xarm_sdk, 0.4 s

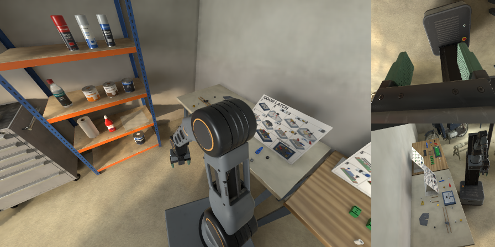R 377 79 982, 0 -1 -100, -7 -100 1, 76. Base. Camera 19 145 1615, 71 -19 -68, -26 -97 0
arm.set_servo_cartesian([377.0, 78.6, 981.8, 179.7, -0.2, -4.0])
arm.set_gripper_position(684)
base.move(0.0, 0.0, 0.0)

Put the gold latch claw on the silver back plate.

arm.set_servo_cartesian([378.0, 78.1, 982.1, 179.7, -0.1, -4.0])
base.move(45.9, 0.0, 0.0)
